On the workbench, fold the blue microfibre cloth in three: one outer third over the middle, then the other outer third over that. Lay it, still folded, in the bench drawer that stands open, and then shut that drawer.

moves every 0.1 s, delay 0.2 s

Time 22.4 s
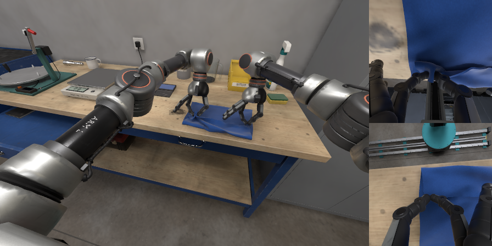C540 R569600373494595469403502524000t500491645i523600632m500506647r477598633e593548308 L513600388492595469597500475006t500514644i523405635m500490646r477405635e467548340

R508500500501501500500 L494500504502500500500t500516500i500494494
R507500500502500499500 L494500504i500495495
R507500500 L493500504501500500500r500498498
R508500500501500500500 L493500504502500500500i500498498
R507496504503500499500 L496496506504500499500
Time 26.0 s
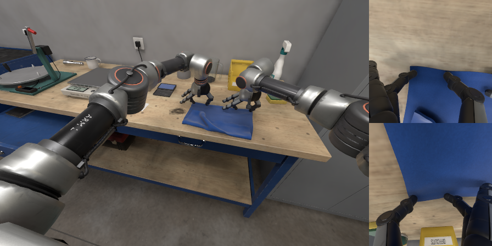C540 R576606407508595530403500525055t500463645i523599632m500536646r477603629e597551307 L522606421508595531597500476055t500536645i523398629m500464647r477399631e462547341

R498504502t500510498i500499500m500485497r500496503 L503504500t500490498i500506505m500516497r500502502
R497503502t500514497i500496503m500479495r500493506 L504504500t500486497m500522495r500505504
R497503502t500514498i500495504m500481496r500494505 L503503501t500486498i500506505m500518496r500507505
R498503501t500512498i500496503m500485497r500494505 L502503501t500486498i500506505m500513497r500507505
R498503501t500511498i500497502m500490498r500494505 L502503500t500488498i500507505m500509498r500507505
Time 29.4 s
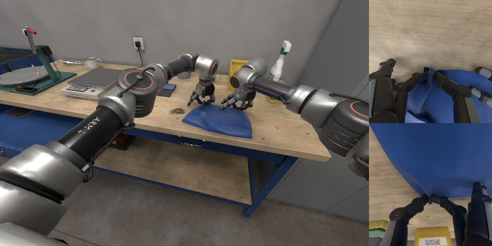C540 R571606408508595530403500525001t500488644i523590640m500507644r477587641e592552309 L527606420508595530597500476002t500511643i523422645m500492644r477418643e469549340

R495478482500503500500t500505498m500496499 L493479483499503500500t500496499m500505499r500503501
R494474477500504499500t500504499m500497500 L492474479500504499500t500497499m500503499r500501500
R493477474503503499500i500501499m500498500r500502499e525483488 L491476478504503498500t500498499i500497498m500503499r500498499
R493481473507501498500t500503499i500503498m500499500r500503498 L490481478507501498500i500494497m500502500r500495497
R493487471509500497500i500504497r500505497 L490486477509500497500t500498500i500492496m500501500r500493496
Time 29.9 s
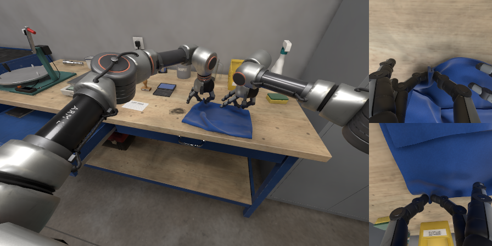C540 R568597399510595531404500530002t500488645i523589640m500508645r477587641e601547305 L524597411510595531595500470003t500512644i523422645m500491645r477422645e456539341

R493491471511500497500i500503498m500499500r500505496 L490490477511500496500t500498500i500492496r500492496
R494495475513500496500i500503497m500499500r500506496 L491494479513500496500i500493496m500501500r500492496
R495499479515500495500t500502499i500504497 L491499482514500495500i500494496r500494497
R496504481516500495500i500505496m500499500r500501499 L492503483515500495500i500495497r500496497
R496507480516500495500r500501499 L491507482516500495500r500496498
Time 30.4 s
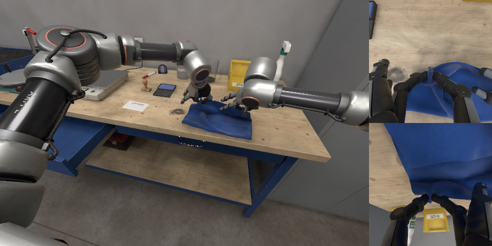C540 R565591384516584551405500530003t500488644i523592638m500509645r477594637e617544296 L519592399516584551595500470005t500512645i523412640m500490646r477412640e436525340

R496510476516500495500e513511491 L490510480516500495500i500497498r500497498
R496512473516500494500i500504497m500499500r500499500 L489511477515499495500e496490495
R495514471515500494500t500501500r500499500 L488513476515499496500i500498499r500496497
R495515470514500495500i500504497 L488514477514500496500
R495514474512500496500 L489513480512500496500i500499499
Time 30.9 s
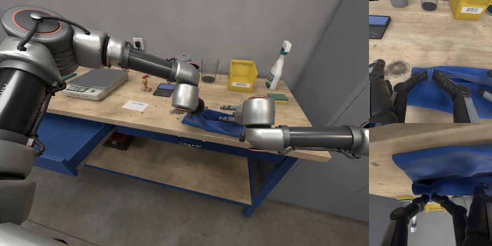C540 R562596370524560576405500530003t500489644i523595636m500509646r477593636e626551290 L513596387524561576595500470005t500512645i523407636m500490646r477409639e429517336

R497512479510500497500r500501500 L490511484510499497500t500499500i500499499m500501500
R501507486506500498500t500495500i500502498m500505500r500503498 L492506491506499498500t500505500i500497498m500495500r500497498
R505503493t500483501i500504497m500518501r500506496 L493502496t500516501i500494495m500484501r500496496
R507501497t500475501m500525501r500507494 L492500499t500523500i500493494m500477501
R506501497t500478500m500521500r500506495 L492500500t500521500m500480501
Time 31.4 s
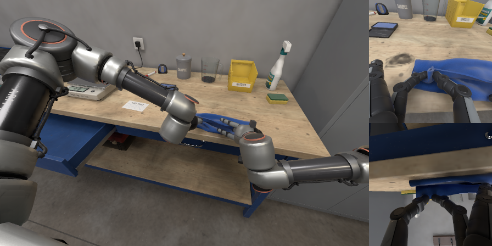C540 R562600360525547585404499529006t500487644i523597634m500511646r477595635e627559289 L509601380527548584595499469009t500514645i523404635m500488646r477402634e427522337

R506500496i500504496 L492500500m500487500r500498498
R507500496r500504496 L492500500e495497498
R507500496i500504496 L492500500
R506499495499500500500t500498500i500504496m500502500 L493499499t500502500
R503492490494501502500t500493500i500504496m500508500 L492493494494500502500t500507500m500493500
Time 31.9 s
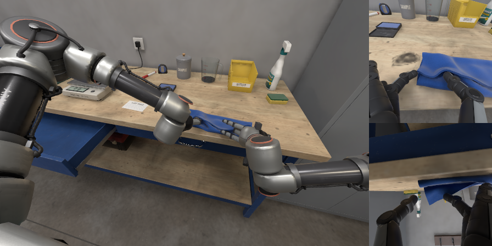C540 R565601358526547584404499529054t500463645i523598633m500535646r477600631e631559286 L504601379527548584595500470054t500537645i523398630m500465647r477404635e423521337

R499485486488501504500t500488500m500513500e505478496 L491486490488500504500t500512500m500488500
R496483489484500505500 L496483490485500506500
R495484496483500505500t500492500 L503484494483500506500t500508500
R495488504482500505500i500504496 L508488500482500505500
R494491510482500505500 L511491505482500505500
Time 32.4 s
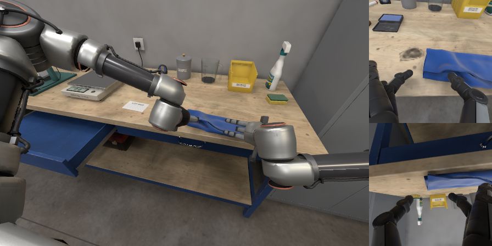C540 R565595352522566572405500530077t500453645i523598633m500547646r477600631e633550284 L501595375522566572595501470076t500547645i523398629m500454647r477404635e418512332

R493493514483500506500 L513492507482500505500e511497500
R493493516483500506500 L515493508482501505500e514503504
R495494516483500506500i500504496 L515494509482501505500
R495496516483500506500 L514497509482500505500
R495498516483500506500 L513499510483500505500
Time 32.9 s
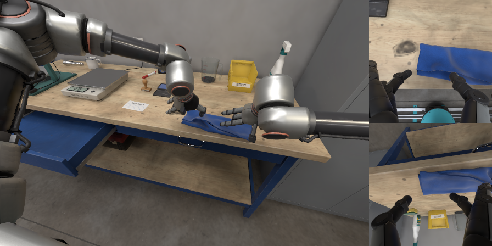C540 R562591359514588546405500530079t500451645i523598633m500548646r477600631e627541288 L508590378514588546595500470079t500549645i523398629m500453647r477404635e424512332

R496501516483500505500 L512501511483501505500
R499505516483500505500i500504496 L510506512483501505500
R502509517483500506500 L509510514484500505500
R503513516483500506500e478504515 L507513514484500505500
R504513513485500505500 L505513513485500505500
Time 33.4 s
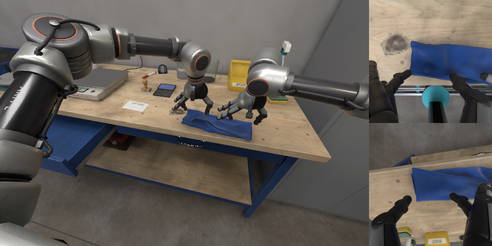C540 R560592367504599514404500530079t500451645i523597634m500548646r477600631e616541296 L514593384505599514595500470079t500549645i523398629m500453647r477405635e438523339

R502508507492500502500 L502508507491500503500
R501502502498500500500i500504497
L500499499
hold
R500501501500501500500i500504496 L500502501
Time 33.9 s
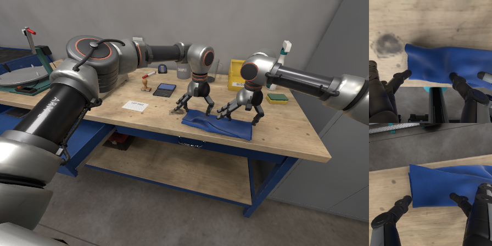C540 R561596371500600499404500529079t500451645i523598633m500548646r477600631e610542300 L515596387500600499595500469079t500549645i523398629m500453647r477405635e447530340

R500508501 L500508501
R500514501500502500500i500504497 L499513500501501500500
R500516501500503500500i500503498 L499516500501502500500
R499517501501503500500i500504497 L499517501500502500500
R499515501501502499500i500501499 L499515501500502500500
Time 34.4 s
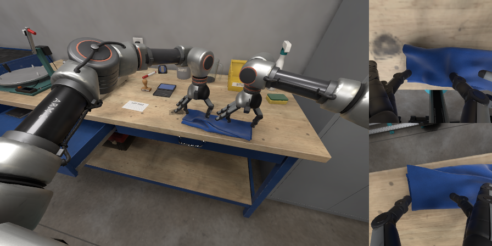C540 R561600371500600500405500532079t500451645i523601631m500548646r477600631e610544300 L515600387500600500595500468079t500549645i523398629m500453647r477405635e446531341

R500513501500501500500 L499512501
R500507500500501500500 L499507500501501500500
R500503500 Lm500499500
L500503501500500500500
hold
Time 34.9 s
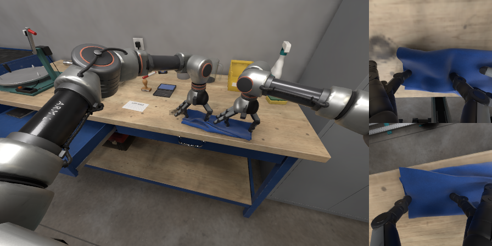C540 R560606371500600500406500535079t500451645i523602629m500548646r477600631e610548301 L515606387500600501594500466079t500550645i523398629m500453647r477405635e446535342

Rm500501501
Lm500498500
R500502501499499500500t500502500m500496501r500502498 L500503501499500501500t500498500m500502500r500493494
R499503501t500503500m500494500 L501504500t500497500m500505500
R498503501t500510500i500497503m500484499r500500499 Lt500490500i500504504m500515499r500496497
R498503501t500517499i500494505m500475497r500497502 L502503500t500484499i500506505m500525497r500502501
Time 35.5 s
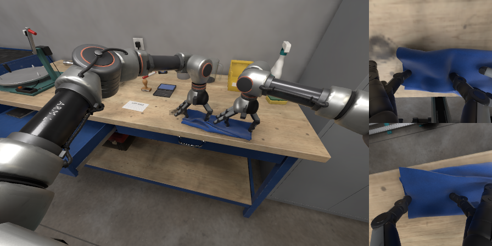C540 R560606372500600500406500534078t500451645i523602629m500547647r477600632e610548301 L515606387500600500594500466079t500549645i523398629m500453647r477403634e446535342

R498503501t500519498i500494505m500474496r500495504 L503503500t500481498i500506505m500526496r500506505
R499503502t500519497i500494505m500474495r500495504 L502504500t500480497i500506505m500522495r500506505
R499503502t500516498i500494505m500480496r500497502 L501504500t500479496i500506505m500516496r500507505
R498502501t500510499i500494505m500489499r500498502 L501503500t500484498i500507505m500507499
R498502501i500495504m500496500 L501503500t500488499m500501501
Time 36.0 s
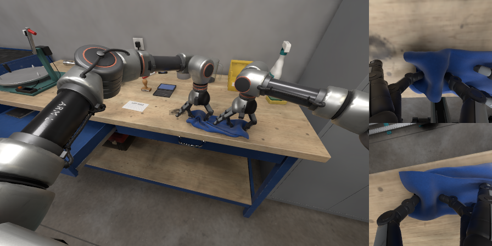C540 R559606372500600500406500534033t500470643i523596635m500521643r477592638e608548302 L516606387500600500594500466037t500536644i523404635m500481642r477406636e447535342

R498502501t500500501i500499500m500502502r500502498 L501503500t500494500i500500499m500496503r500498498
R498502501t500497502i500504497m500507503r500504497 L501503500t500499501i500491494m500491503r500491494
R497502502t500493502i500511491m500513503r500512491 L501503500t500502501i500489492m500488503r500489491
R497502502t500496501m500511503 L502504500t500500502i500489492m500492503r500490492
R497503501t500496501i500508493m500511503 L502504500m500495502
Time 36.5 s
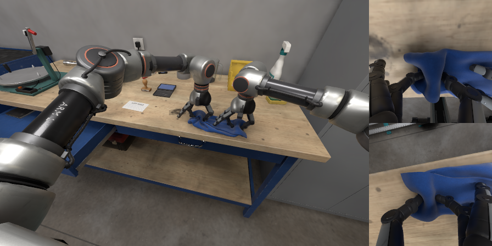C540 R558606372500600500406500534025t500475644i523593637m500518644r477590639e607548302 L517606386500600500594500466032t500528644i523406636m500479645r477405636e448535342

R498503501t500501501m500504503r500506494 L503504499t500499501i500498498m500503500
R498503502t500505499i500501500m500495500r500503497 Lt500494499i500501501m500514497r500503503
R497504502t500511497i500494505m500486496r500499500 L503504499t500488497i500504504m500523493r500506505
R497504502t500517495i500494505m500478492r500496503 L503504499t500486496i500507505m500525492
R498503502i500491507r500495504 L503504500t500486496i500508506m500520493r500506505
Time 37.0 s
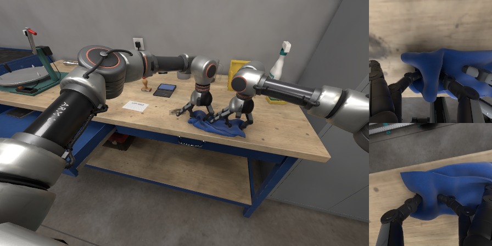C540 R556606373500600500406500534026t500475644i523602630m500518644r477598634e606548303 L519606386500600500594500466024t500523644i523401632m500482645r477400632e450535342

R498502501t500512496i500495504m500485495r500496503 L502504500t500487496i500506505m500517493r500506505
R498503501t500511497i500497502r500498502 L502503499t500487496i500507504m500517493r500507505
Rt500512497i500499501m500487496r500498501 Li500507504m500518493
R499504501m500487495 L502504500i500505503
Ri500498501m500486495r500498501 Li500507504r500504502
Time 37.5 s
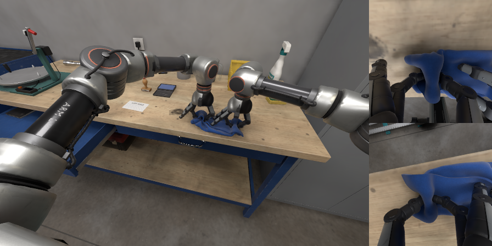C540 R555607373500600500406500534011t500482643i523590639m500510642r477590639e605549304 L520606385500600500594500466015t500519643i523412640m500486644r477410639e450536342

Rt500513496r500496503 Li500507503r500505503
Rm500485494r500495503 Li500505502r500505503
Ri500496502r500497502 Li500504502r500505502
Rt500514495i500495503r500500499 Lr500503501
Ri500495503r500499500 Li500502501r500502501
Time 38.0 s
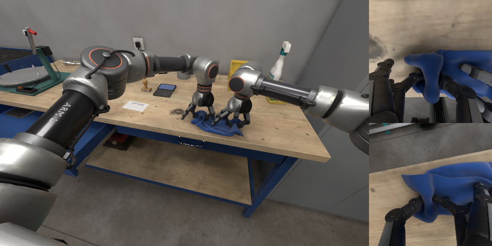C540 R555607374500600500406500534010t500482644i523589640m500510643r477585642e605549304 L520606385500600500594500466015t500518643i523420644m500486644r477417643e451536342

R499502501i500495503 L500502500r500504502
R499493499m500484493r500495503 L500492499
R498482497 L499481496t500488496r500503501
R491471492r500496502 L492471491m500519492r500502500
R483466488 L483466487r500501500
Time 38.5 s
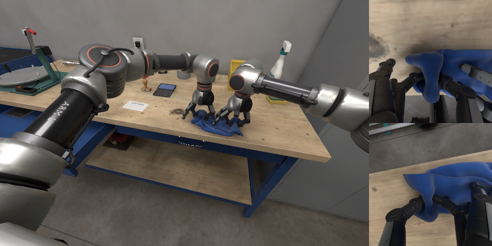C540 R554603372500600500406500534010t500483644i523583643m500510643r477582644e605546303 L520602384500600500594500466015t500519643i523422645m500486644r477422645e450533341

R472474485i500499500 L471475484502499499500
R463486484499498500500r500499500e486488504 L462487483503497498500t500487495m500519492
R459494484499497500500i500499500r500498500 L457494482503497498500
R459497484500498500500i500497501 L457497482503498499500
R460498484500498500500r500499501 L458497481503498499500e453490487
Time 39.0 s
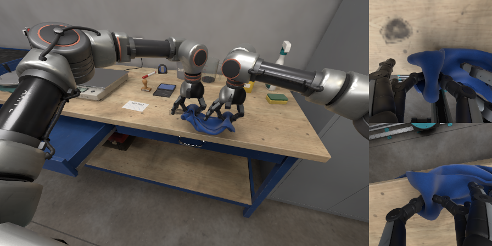C540 R541591365500600500405500532010t500483644i523581644m500510643r477579645e602540304 L506591377502600504595500468015t500519643i523422645m500487644r477423645e434524339

R461497483i500497501 L458497481503498499500e454490484
R460497483499498500500 L457498481503498500500
R459498484r500499500 L457498481503498500500
R459498484500498500500 L457498482503498499500t500486495
R459497484500498500500 L458498482503498499500
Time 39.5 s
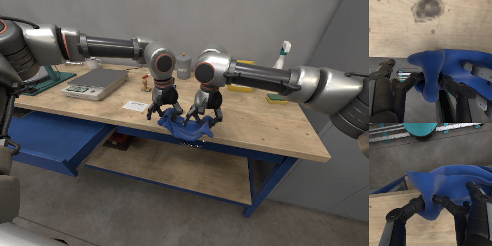C540 R516590355500600499404501529009t500483644i523578645m500510643r477578645e587538308 L480590365503599513596500472015t500519643i523422645m500487645r477423645e401519328

R461497484500498500500e473493503 L460498482503498499500
R464498485500498501500 L462498483503498499500
R471499488500498501500 L469498486502498500500m500520491
R479499492 L478499490
R490499496 L489500495500499500500e491501491
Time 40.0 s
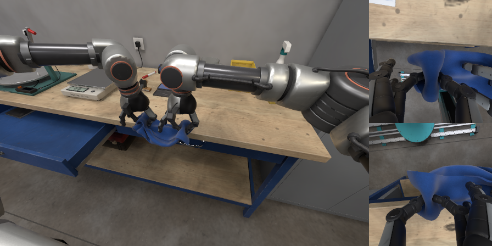C540 R496589347500600500403500525009t500483644i523578645m500510643r477578645e573536310 L459588356505598520597500475014t500518644i523422645m500487645r477423645e379523315

Rm500483493
hold
Rt500514495
hold
R499500500m500483492
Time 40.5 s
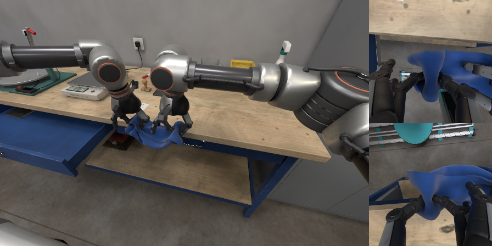C540 R493588346500600500403500525009t500483644i523578645m500510644r477578645e571536310 L456588354505598520597500476014t500518644i523422645m500487645r477423645e376523312

Rm500482492
hold
Rt500515494
B500504500
B500510500
B500517500
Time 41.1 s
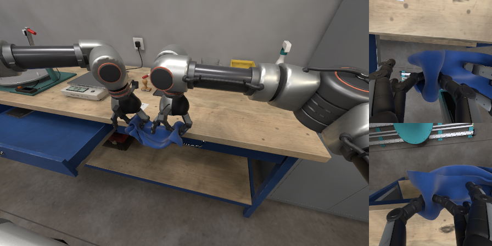C540 R493588346500600500403500525009t500483644i523578645m500510644r477578645e571536310 L456588354505598520597500476014t500518644i523422645m500487645r477423645e376523312

B500524500
B500531500
B500537500
B500542501
R499500500500499499500 B500547501
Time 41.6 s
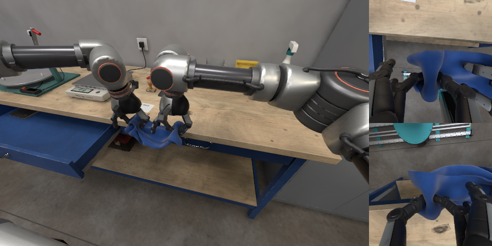C540 R493588346500600500403500525009t500483644i523578645m500510644r477578645e571536310 L456588354505598520597500476014t500518644i523422645m500487645r477423645e376523312

B500552500
B500557500
B499561500
B499564500
R499500500 B500567501
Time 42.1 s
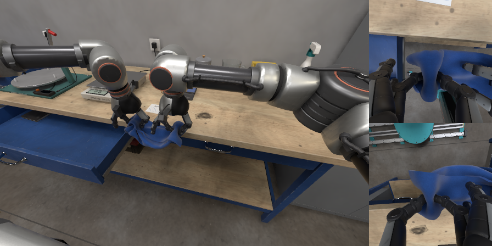C540 R493588346500600500403500524009t500483644i523578645m500510644r477578645e567535311 L456588354505598520597500476014t500518644i523422645m500487645r477423645e372523313

B500569501
B500570500
B500570500
B500570500
B500570501
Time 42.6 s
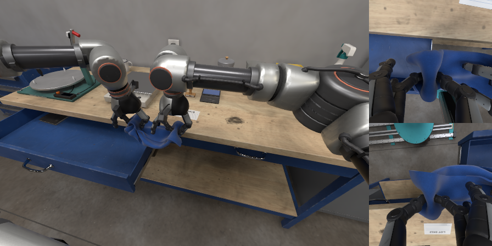C540 R493588346500600500403500524009t500483644i523578645m500510644r477578645e567536311 L456588354505598520597500476014t500518644i523422645m500487645r477423645e372523313

B500568501
B500566500
B500563500
B500559500
B500555500
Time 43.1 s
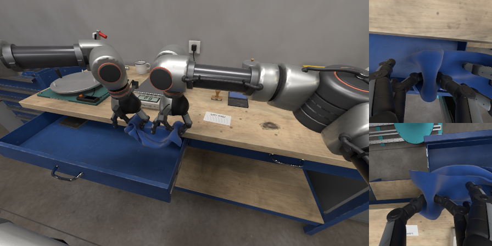C540 R493588346500600500403501524009t500483644i523578645m500510644r477578645e567536311 L456588354505598520597499476014t500518644i523422645m500487645r477423645e373524313

B500551501
B500546501
B500540500
B500527500
hold
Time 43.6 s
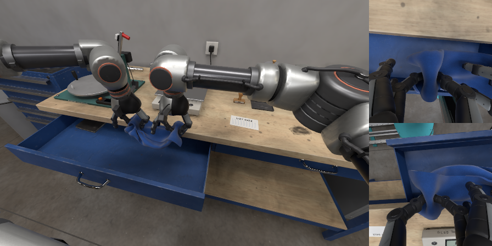C540 R493588346501600500403501524009t500483644i523578645m500510644r477578645e569536310 L456588354506598520597499476014t500518644i523422645m500487645r477423645e375524313

L504498499
hold
hold
hold
hold
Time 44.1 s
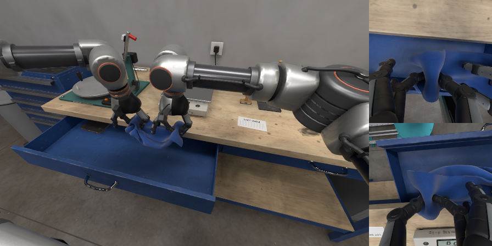C540 R492588346500600500403500524009t500483644i523578645m500510644r477578645e569536310 L456588354505598520597500476014t500518644i523422645m500487645r477423645e375523313

hold
hold
hold
hold
hold
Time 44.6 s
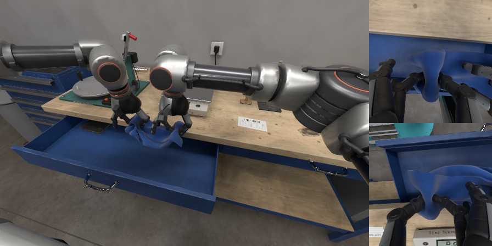C540 R493588346500600500403500524009t500483644i523578645m500510644r477578645e570536310 L456588354505598520597500476014t500518644i523422645m500487645r477423645e376523312

R499512499 L499512499
R499525498 L499525499
R499537498 L498537499
R498545498 L497546499e497523507
R498550498500501500500 L497550499501500500500
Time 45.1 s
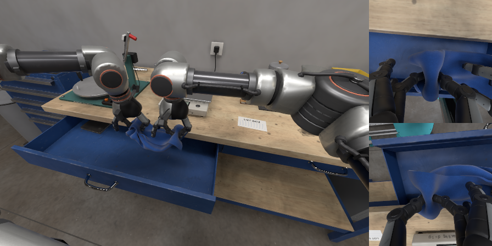C540 R492594346500600500403500524009t500483644i523578645m500510644r477578645e571539311 L455594354505598520597500476014t500518644i523422645m500487645r477423645e376526313

R499551498e500526502 L498551499
R500551498e500525501 L499550499e504525510
R501550499e499527500 L499550499e502528509
R500547500e499526500 L499547500e504522509
R500542500 L500542500
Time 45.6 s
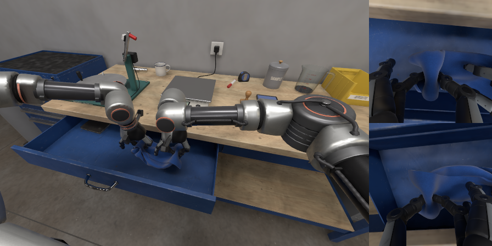C540 R492624344501600499403501525009t500483644i523578645m500510644r477578645e570556312 L454624354505598520597500476014t500518644i523422645m500487645r477423645e377541319

R500532500 L500532500
R500523499t500514494 L500522500m500519492
R502512499t500504498i500507497m500494497r500507497 L499512500t500497499i500494497m500507497r500493497
R503503499t500483501i500514492m500519503r500517491 L497503500500501500500t500516502i500486492m500484502r500483491
R504500499t500469501i500519489m500536503r500518489 L496500501t500529502i500481489m500468502r500481489
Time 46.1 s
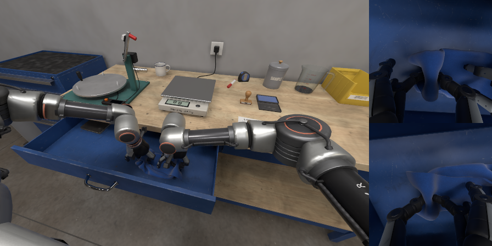C540 R492642344501600500403501525009t500483644i523578645m500510644r477578645e569565312 L454642354505598520597500476014t500518644i523422645m500487645r477423645e380548323

R504500499t500468500m500538501r500517488 L496500501t500531500i500483489m500466500r500485490
R504500499i500512491m500528499r500510492 L496500501t500528498i500488491m500475499r500490492
R504500499t500489499i500507494m500518498r500507494 L496500501t500521497i500494494m500490499r500493494
R503500499i500504496m500511498 L496500501t500515497m500498500
R503500499t500499500i500504496 L497500501t500509498i500496496
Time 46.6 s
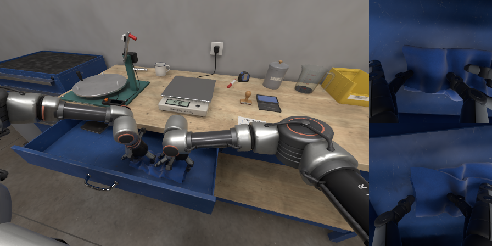C540 R494643344500600500403500525074t500454645i523598633m500545647r477599632e571566312 L452643354505598520597500475075t500547645i523401632m500454647r477402633e378548322

R503500499i500503497 L497500501t500504499i500498498
R504500499m500500501 L496500501t500501500
R504500499m500495501 L496500501t500496501i500496497m500502500
R504500500i500504496m500493501 L497500501t500488502i500497497m500508500r500502501
R504500500 L497500501t500482502i500499499m500517499r500505505
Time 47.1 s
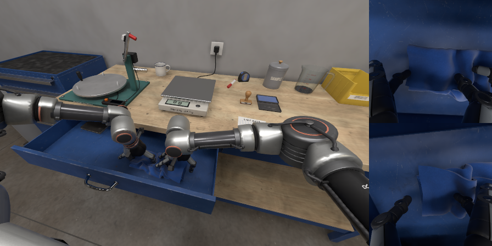C540 R496643343500600500403500525087t500451645i523600631m500556645r477602629e574565311 L450643355505598520597500475090t500559643i523402633m500452647r477398629e376549320

R503500499m500496501 L496500501t500478500i500503503m500524497r500506505
R503500499 L496500501t500484500i500505504m500516498r500506505e495504496
R503498499 L496499501i500505504m500507499r500506505e494507495
R503491499m500499500 L497491501t500491499i500505504m500504500r500507505
R502481499 L498481501t500493500m500502501r500507505
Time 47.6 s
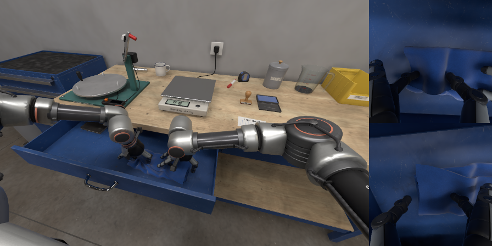C540 R498643343500600500403500525081t500450645i523600631m500549647r477602629e575565311 L448643355505598520597500475049t500539644i523405635m500473645r477403634e375550319

R503471499e505480501 L499471500i500501500m500501501r500503502
R503465499e507477500 L498465500t500502501i500492493m500492502r500490492
R502466500e505480500 L497466500t500509501i500491493m500486502r500490492
R501471500e503483500 L498472501t500515501i500489491m500482501r500490492e497495495
R501484500 L499484501t500516500m500483500r500494495e498494497
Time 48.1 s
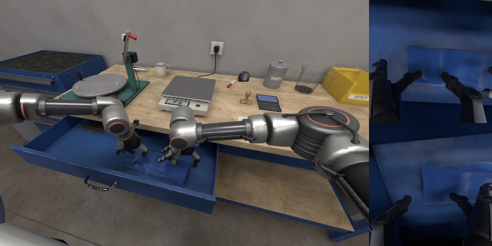C540 R499630342500600500403500525080t500450645i523600631m500548647r477602629e578557311 L447630356505598520597500475040t500531644i523409638m500474646r477408638e371547314

hold
hold
hold
R501491500 L491492500502499500500t500497500m500503500
R502480499 L480483499503499499500t500490500m500509500
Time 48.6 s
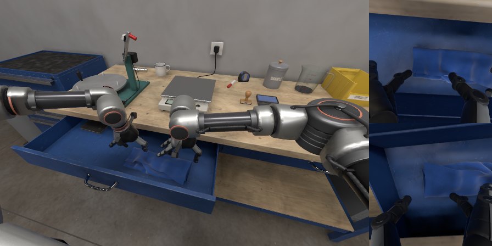C540 R500622342500600500403500525080t500450645i523600631m500548647r477602629e579553311 L446623356505598520597500475078t500549645i523398629m500453647r477398629e369544312

R502471498 L470476497505500498500t500488500m500512500
R504466498 L462473497506500498500m500512500
R510466497e511479496 L456475495507500499500t500490500m500512500
R517470496500500500500e518480494 L453481493508500499500t500489500m500512500
R522475495e522485493 L451489489509500498500t500488500m500512500
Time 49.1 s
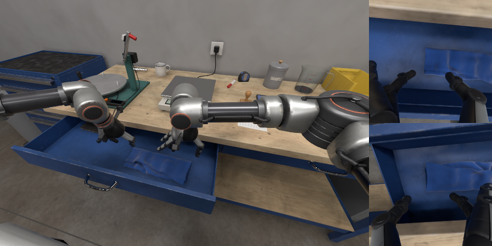C540 R502609342500600500403500525080t500450645i523600631m500548647r477602629e583545310 L431611355508595529597499475056t500539645i523398629m500465647r477397629e355550292

R525479494e524489492 L450496487509500497500t500488500m500512500
R526480493499500500500e524489491 L449499486509500498500t500488500m500512500
R527482493e525490490 L450500485510499498500t500488500m500506500
R530482493e526490488 L452501482511499498500t500494500m500506500e505538429
R531483492 L454503477511500497500t500494500e513538429
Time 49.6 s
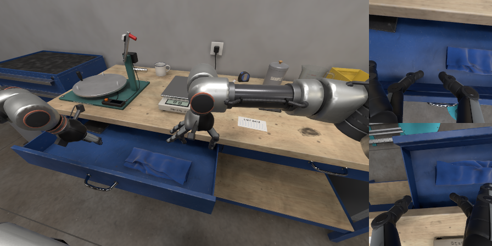C540 R515596338499600500403499525080t500450645i523600631m500548647r477602629e597538305 L404607348512589545597500475023t500523645i523398629m500482647r477397629e347569253

R531485491 L462507467512500497500t500496498i500501501m500508497r500501501e522536423
R531486492 L470511460513500497500t500498500i500499500m500501500r500500499e533536421
R532488492 L476517458513500497500t500499500r500500499e541528421
R530490492 L482524461514500496500r500499499e537494425
R518494496 L488534475512500496500e519465446
